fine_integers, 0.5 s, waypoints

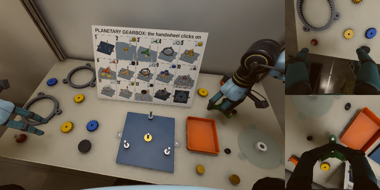R 374 -309 90, -7 -4 -100, -42 91 -1, 2, tips 19 -9 128, 19 10 128, -19 47 131, -19 -47 131. L 291 371 135, 0 0 -100, 0 -100 0, 112, tips 19 66 131, 19 -66 131, -19 -66 131, -19 66 131. Base. Head -1 56. Camera 123 -2 541, 56 -1 -83, -2 -100 0
37448,-30950,9000,6521,-29913,384,218,1857,-865,12781,1857,973,12756,-1857,4722,13144,-1857,-4721,13139,29068,37100,13470,-31403,-3,41,11170,1858,6607,13106,1857,-6606,13105,-1857,-6607,13105,-1857,6608,13104,0,0,0,-223,9697

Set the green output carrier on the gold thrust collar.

31281,-11220,10602,11671,-28322,455,0,1856,-621,12655,1857,590,12618,-1857,2849,13113,-1857,-2872,13104,29083,37143,13446,-31407,-2,19,11170,1858,6610,13104,1857,-6606,13105,-1857,-6606,13105,-1857,6614,13101,0,13,3,-217,9695
